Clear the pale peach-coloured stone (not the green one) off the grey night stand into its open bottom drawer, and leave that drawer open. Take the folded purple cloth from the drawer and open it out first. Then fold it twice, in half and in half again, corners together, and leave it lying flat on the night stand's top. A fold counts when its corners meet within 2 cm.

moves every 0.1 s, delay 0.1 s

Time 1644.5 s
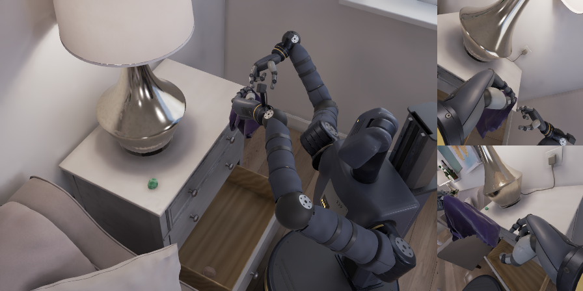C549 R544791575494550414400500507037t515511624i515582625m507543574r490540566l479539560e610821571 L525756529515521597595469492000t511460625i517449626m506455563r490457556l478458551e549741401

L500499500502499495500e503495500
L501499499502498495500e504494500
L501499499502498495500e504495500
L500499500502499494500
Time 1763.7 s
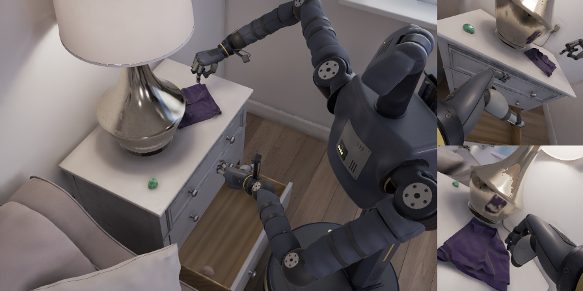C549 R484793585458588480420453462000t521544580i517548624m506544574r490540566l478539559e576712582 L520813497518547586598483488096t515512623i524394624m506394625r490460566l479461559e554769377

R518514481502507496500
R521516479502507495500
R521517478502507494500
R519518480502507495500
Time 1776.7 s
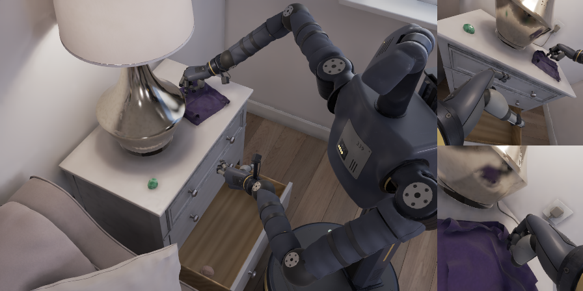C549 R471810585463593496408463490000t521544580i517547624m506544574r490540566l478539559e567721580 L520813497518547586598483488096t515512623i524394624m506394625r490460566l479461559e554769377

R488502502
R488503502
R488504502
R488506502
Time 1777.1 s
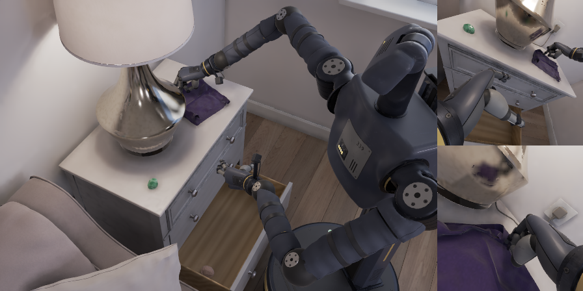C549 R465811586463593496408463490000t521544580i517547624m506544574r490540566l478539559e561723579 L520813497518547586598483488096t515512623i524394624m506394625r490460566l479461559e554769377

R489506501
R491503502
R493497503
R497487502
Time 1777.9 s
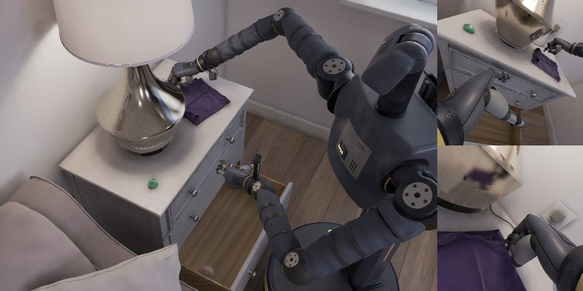C549 R460806588463593496408463490000t521544580i517547624m506544574r490540566l478539559e560723579 L520813497518547586598483488096t515512623i524394624m506394625r490460566l479461559e554769377

hold
hold
hold
hold
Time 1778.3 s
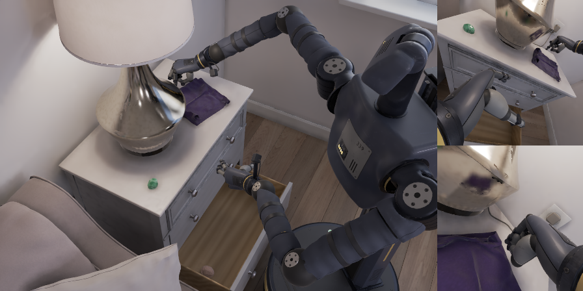C549 R461804588463593496408463490000t521544580i517547624m506544574r490540566l478539559e563722579 L520813497518547586598483488096t515512623i524394624m506394625r490460566l479461559e554769377

R500491499
R501483499
R507479501500498501500
R513480503500496501500
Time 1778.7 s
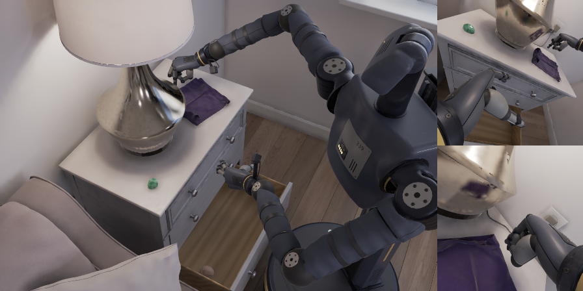C549 R461799588463593496408463490000t521544580i517547624m506544574r490540566l478539559e565721580 L520813497518547586598483488096t515512623i524394624m506394625r490460566l479461559e554769377

R522487505499492501500
R529494506499489502500
R532497507499489503500
R531497506499489503500e518499503
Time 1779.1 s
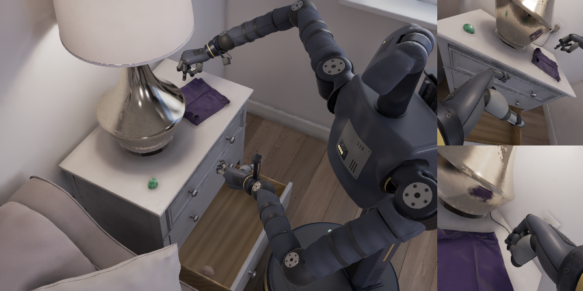C549 R472794590461592490411460479000t521544580i517547624m506544574r490540566l478539559e573718582 L520813497518547586598483488096t515512623i524394624m506394625r490460566l479461559e554769377

R525497505499491502500e515501502
R518498503499493501500e508500501
R510500502
hold
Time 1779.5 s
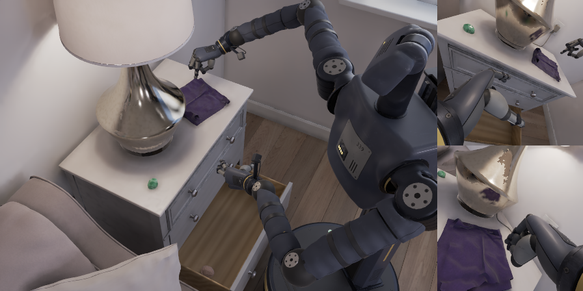C549 R482793592460590485415457468000t521544580i517547624m506544574r490540566l478539559e580717583 L520813497518547586598483488096t515512623i524394624m506394625r490460566l479461559e554769377

R500500500500499500500
hold
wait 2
Rt500500508i499510503
Rt498492529i497528505
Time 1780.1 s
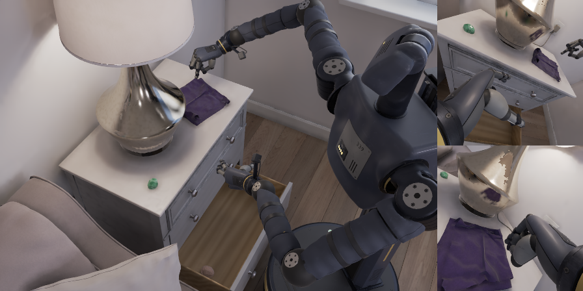C549 R482793592460590484416457467000t521544580i517547624m506544574r490540566l478539559e580717583 L520813497518547586598483488096t515512623i524394624m506394625r490460566l479461559e554769377

Rt496468542i498546502
Rt495451533i499544498l501500500
Rt496453514i500532495
Rt498473500
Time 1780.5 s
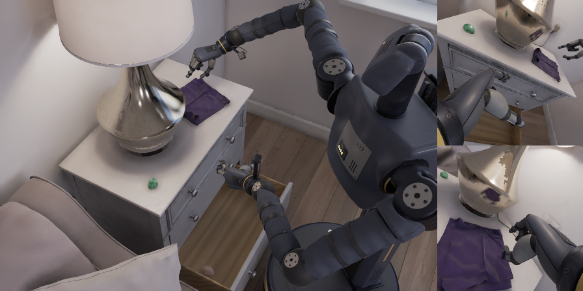C549 R482793592460590484416457468036t517516623i515590628m506544574r490540566l478539559e580717583 L520813497518547586598483488096t515512623i524394624m506394625r490460566l479461559e554769377

Rt499489498
Rt500496499
hold
hold
R501500500500504498500t500504501i500491502
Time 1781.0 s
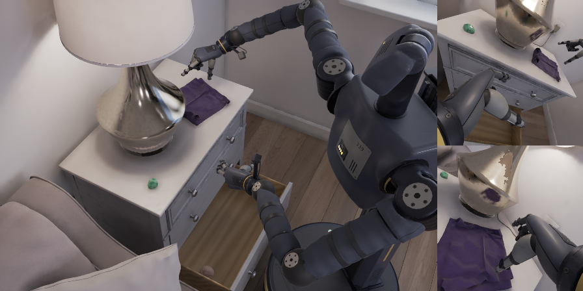C549 R482793592460590484416457468072t515488623i515606624m506544574r490540566l479539559e580717583 L520813497518547586598483488096t515512623i524394624m506394625r490460566l479461559e554769377

R503500501500508497500t500512502i500483502
R504500501501511497500t500512501i500484501
R505500501501512496500t500512500i500489500
R505501501500512496500t500510500i500496500
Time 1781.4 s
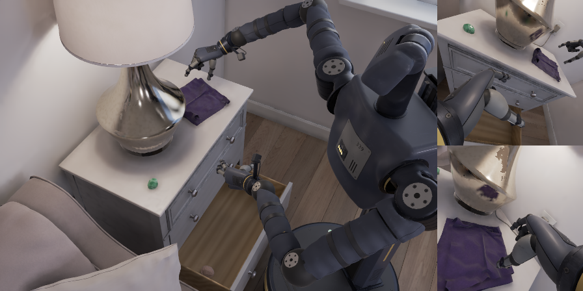C549 R483793592462592489411461476054t515498625i515590626m506544574r490540566l479539559e583715583 L520813497518547586598483488096t515512623i524394624m506394625r490460566l479461559e554769377

R504501501500513496500t500504500i500495500
R504501501500513496500t500513500i501484499m500500497r500501498l500500498
R504501501500512496500t500503500i500497500m500499500r500501500l501500500
R504501501501512496500t500500499i500505500m500500501r500500501l500500501
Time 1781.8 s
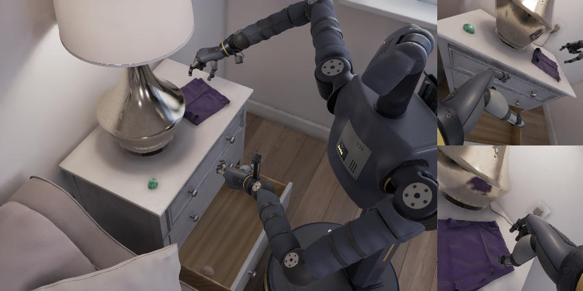C549 R485794593467594495406466495039t515508625i515580625m506544573r490540565l479539559e587712583 L520813497518547586598483488096t515512623i524394624m506394625r490460566l479461559e554769377

R504500501501512496500t500496500
R504501501500512495500
R504501501500512495500
R504502501500512496500
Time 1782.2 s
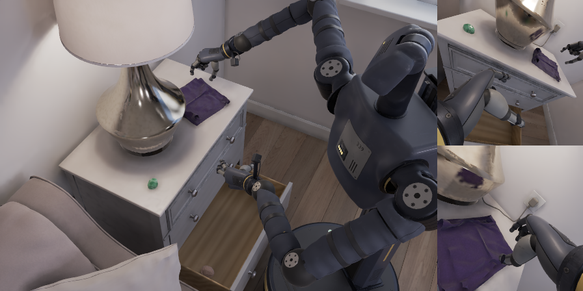C549 R487795594473596502405473512041t515508624i515585625m506544574r490540566l478539560e587709582 L520813497518547586598483488096t515512623i524394624m506394625r490460566l479461559e554769377

R503501501501512496500
R503500501501510497500
R502501501500507497500
R501500500500504498500
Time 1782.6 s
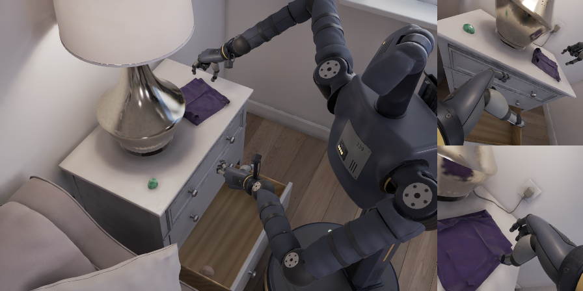C549 R489795595479598506407478529042t515508625i515585625m506544574r490540566l478539560e586706582 L520813497518547586598483488096t515512623i524394624m506394625r490460566l479461559e554769377

hold
hold
hold
R500501501499504500500
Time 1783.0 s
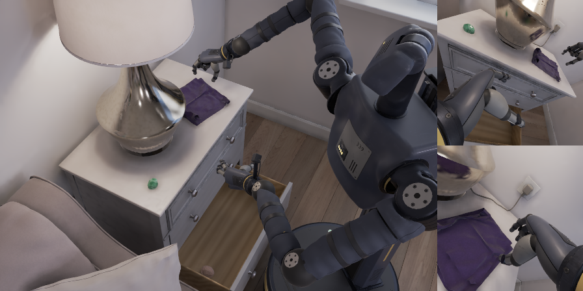C549 R489795595481598507407480532042t515508625i515585625m506544574r490540566l478539560e585706582 L520813497518547586598483488096t515512623i524394624m506394625r490460566l479461559e554769377

R500502502498508499500
R501502502498510497500
R501503503498511496500
R501503503498511497500
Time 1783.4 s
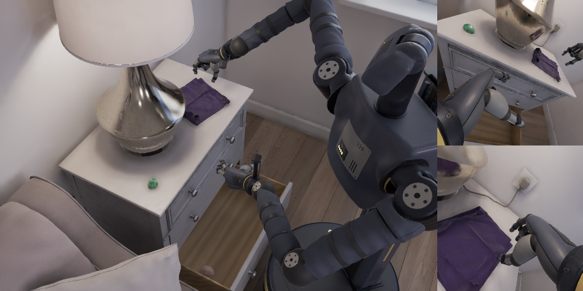C549 R489796596485599506412483544042t515508625i515585625m506544574r490540566l478539560e584706582 L520813497518547586598483488096t515512623i524394624m506394625r490460566l479461559e554769377

R501502503498511497500
R500502502497512497500
R500503503497512497500
R500503503498512497500
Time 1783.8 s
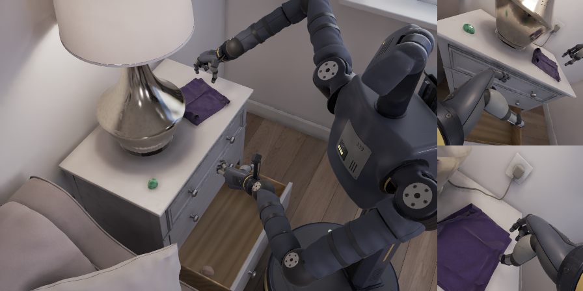C549 R490798597490599504420489559042t515508625i515585625m506544574r490540566l478539560e581706582 L520813497518547586598483488096t515512623i524394624m506394625r490460566l479461559e554769377

R501503503498512497500
R501502503498511497500
R501502503498511497500
R501503503498512497500
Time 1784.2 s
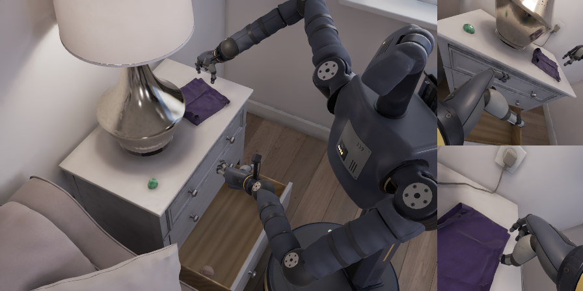C549 R490799598495600502432495573042t515508625i515585625m506544574r490540566l478539560e578708582 L520813497518547586598483488096t515512623i524394624m506394625r490460566l479461559e554769377

R500504503497512497500
R500507503498511497500
R501511502498509497500
R501515502499506498500
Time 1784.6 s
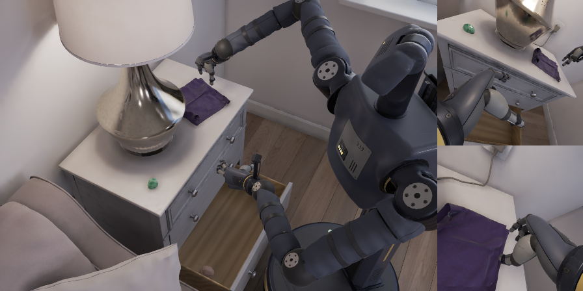C549 R491802599500600499445501584042t515508625i515585625m506544574r490540566l478539560e575711582 L520813497518547586598483488096t515512623i524394624m506394625r490460566l479461559e554769377

R500518501
R500518500
R500515500500500500500
R500508500
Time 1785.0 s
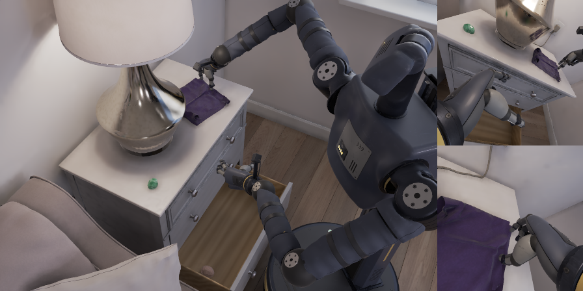C549 R491809600501600498448502586042t515508625i515585625m506544574r490540566l478539560e570714581 L520813497518547586598483488096t515512623i524394624m506394625r490460566l479461559e554769377

R501502499
hold
hold
R500503500
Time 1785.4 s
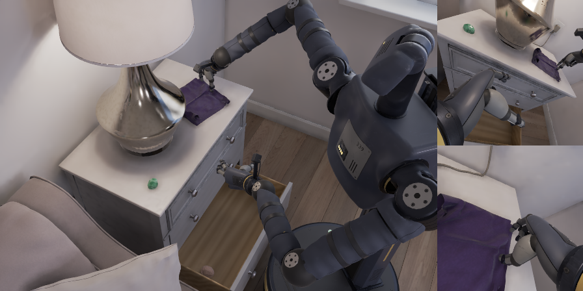C549 R491810600501600498449502586042t515508625i515585625m506544574r490540566l478539560e569715581 L520813497518547586598483488096t515512623i524394624m506394625r490460566l479461559e554769377

R500507500
R500507500
R500504501
R500502500
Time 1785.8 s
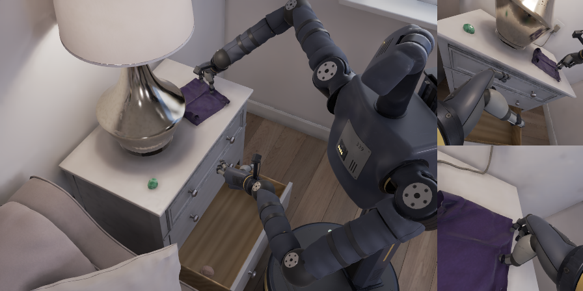C549 R491813600501600498448502586042t515508625i515585625m506544574r490540566l478539560e568715581 L520813497518547586598483488096t515512623i524394624m506394625r490460566l479461559e554769377

hold
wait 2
R500501500
R500502500
R500503500
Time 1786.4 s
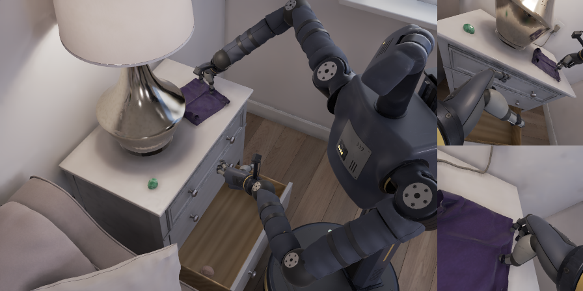C549 R491814600501600498448502586042t515508625i515585625m506544574r490540566l478539560e568716581 L520813497518547586598483488096t515512623i524394624m506394625r490460566l479461559e554769377

R500503500
R500503500
hold
R501503499i500501500
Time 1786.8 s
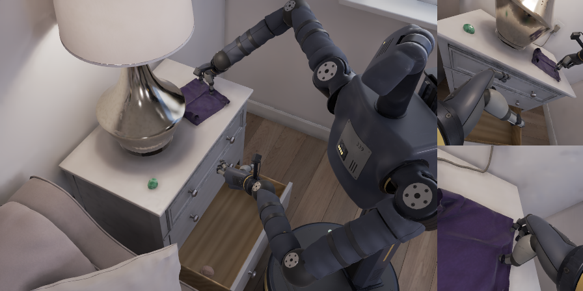C549 R491814600501600499448502586041t515508625i515585625m506544574r490540566l478539560e567716581 L520813497518547586598483488096t515512623i524394624m506394625r490460566l479461559e554769377

hold
hold
R500503500
R500503500499500499500
hold
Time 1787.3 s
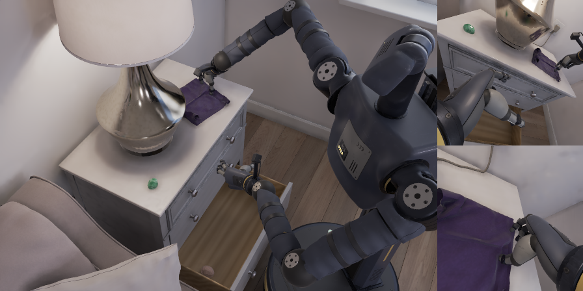C549 R491815600500600499449501586042t515508625i515585625m506544574r490540566l478539560e567716581 L520813497518547586598483488096t515512623i524394624m506394625r490460566l479461559e554769377

hold
hold
hold
R500503500500500500500
hold
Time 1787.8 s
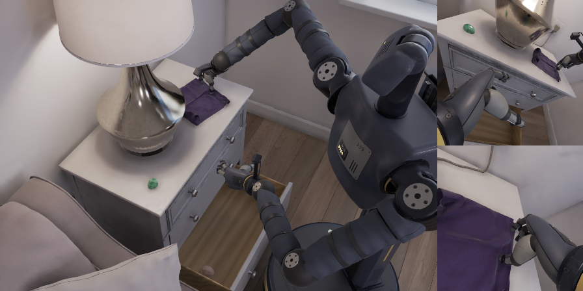C549 R491815600501600499449501586042t515508625i515585625m506544574r490540566l478539560e567716581 L520813497518547586598483488096t515512623i524394624m506394625r490460566l479461559e554769377

hold
R501504500
hold
Ri500501501
hold
Rt500500499
R500504500t500502500i500498500l501500499
Rt501508500i501491499m500500498r500500498l501500498
Rt501515499i501485498m500500497r500500497l501500497
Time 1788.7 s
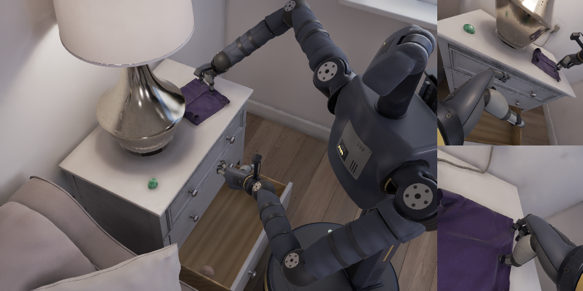C549 R491815600500600499449501586041t515508624i515585626m506544574r490540566l479539560e567716581 L520813497518547586598484488096t515512623i524394624m506394625r490460566l479461559e554769377

R501504499500500499500m500500497r500500497
Rm500500497r500500497l501500497
Ri500496500m500500497r500500497
R500503500501500500500t500502500i500499500m500500497r500500497l500500498
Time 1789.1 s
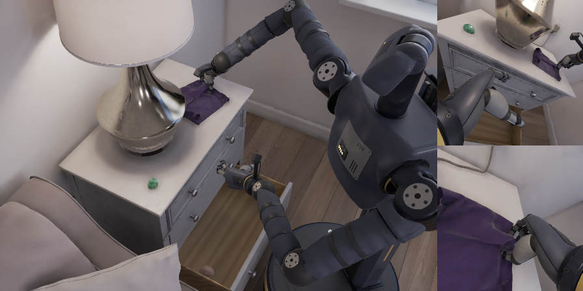C549 R491815600500600500449501586022t516521623i516571624m506544571r490540563l479539556e567717580 L520813497518547586598483488096t515512623i524394624m506394625r490460566l479461559e554769377

Rt500501501i500500501m500500497r500501498l500501498
R501504500m500500499l500501499
R500504500t500500501m500500501r500501501l500500501
Rm500500502l500500502
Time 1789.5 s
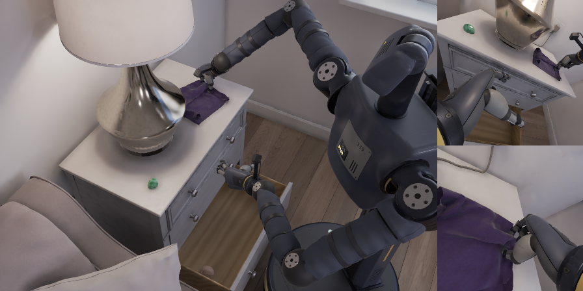C549 R491815600500600500449500586020t516522624i516570625m506544567r490541560l479540554e567717580 L520813497518547586598484488096t515512623i524394624m506394625r490460566l479461559e554769377

Rm500500503r500500503l500500502
Rl500500502
Rm500500502
R501505499t499493501i499507501m500500502r500500502l500500501
R502505498t499481502i499518502m500500502l500500502
R502505497t500474501i499527501m500500502r500500502
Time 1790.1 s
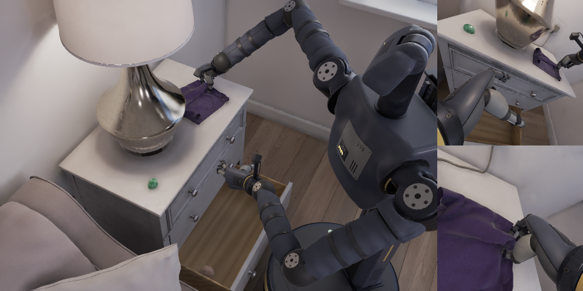C549 R491814600500600500449500586023t515521624i515573626m506544572r490541564l478540557e567717581 L520813497518547586598484488096t515512623i524394624m506394625r490460566l479461559e554769377

R502505497500499500500t500473499i500524499m500500502r500500502
R502506497t501479496i501518496
R503505497t501485496i501509497l501499501
R503503496t501500500i501500500
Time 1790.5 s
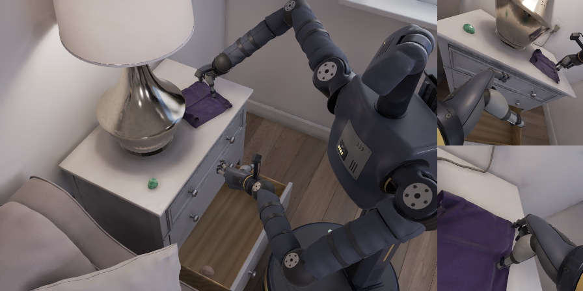C549 R492815599500600500448500586067t515491624i515602625m506544574r491540566l478540559e568716581 L520813497518547586598483488096t515512623i524394624m506394625r490460566l479461559e554769377

R502502497t500511503i500492502m500500498r500500498l500500499
R502503497t500517504i500489503m500500497r500500497l500500497
R502504498m500500497l501500497
R502504498t501514502i500494501m500500497r499500497l501501497
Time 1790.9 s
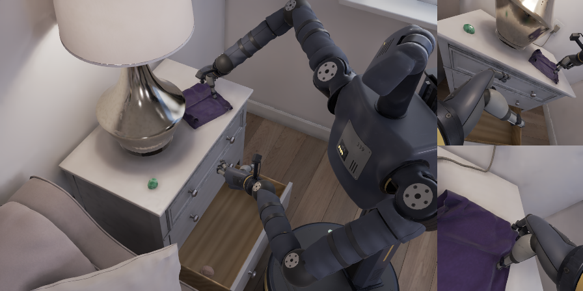C549 R493815597500600500448500585059t514495625i515593627m506544572r491540564l479539557e568716581 L520813497518547586598484488096t515512623i524394624m506394625r490460566l479461559e554769377

Rt501513502i500494501m500500497r499500497
R501505500m500500497r500500497l500500498
Rt501507501i500498500m500500497r500500497l500500498
R500504501t501505501i500501500m500500497l500500498
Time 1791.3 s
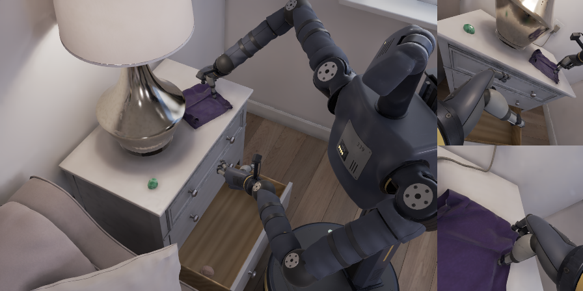C549 R493815596500600499448500585050t514501626i515588628m506544568r490540561l479540555e568715581 L520813497518547586598484488096t515512623i524394624m506394625r490460566l479461559e554769377

R500504501t501504500i500503499m500500497r500501497l500501498
Rm500500497l500501498
Rt501504500m500501498r500501498
Rt501503500i500505499m500501498r500501499l500501499
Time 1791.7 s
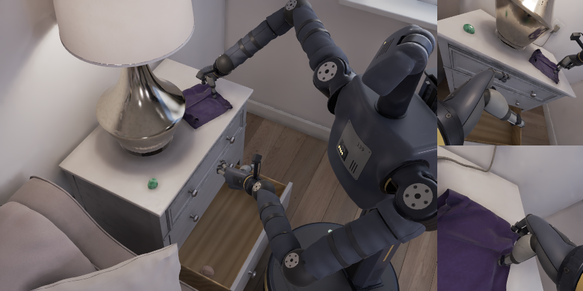C549 R493815596500600500448500585050t515501626i515586628m506544564r490541557l478541552e568715581 L520813497518547586598483488096t515512623i524394624m506394625r490460566l479461559e554769377

Rt501501500i500507499m500501499
R500502501t501498500i500510498m500500501r499501500l500500501
R500496501i500510498m500499503r500500502l501499502
R500489500t500497499i500507498m500499505r500499503l501499503
R500483500m500499505r500499504l501499503
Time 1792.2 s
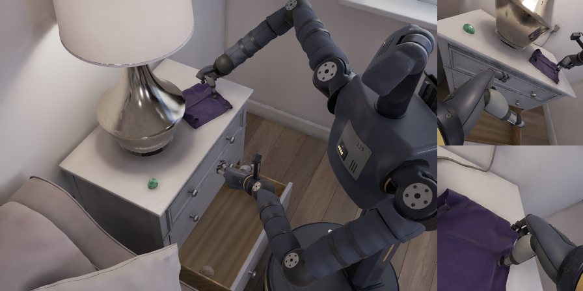C549 R493814597500600500448500585055t515499626i515592627m506544564r490542557l478541552e569715581 L520813497518547586598483488096t515512623i524394624m506394625r490460566l479461559e554769377

R500481500501501501500t500495499i500507498m500500506r500499506l500499504
R500481500m500500506r500500504
R500489500m500500505r500501503
Rt500499500r500500502l500500502
